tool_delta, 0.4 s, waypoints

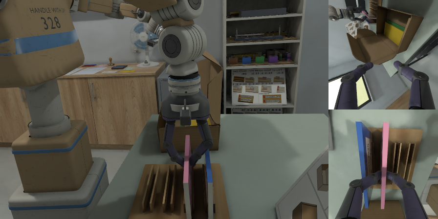R 28 288 493, 0 100 0, -99 0 10, 2, tips 0 -9 145, 0 10 146. L 58 156 996, 39 50 -77, -13 86 50, 48, tips 0 33 146, 0 -32 146. Base. Camera 1169, -2 33 94, 100 7 0

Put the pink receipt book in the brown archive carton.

R499500479501500500498t500530480i500457466 L500500500500500500499t500499500i500500500 B500500500
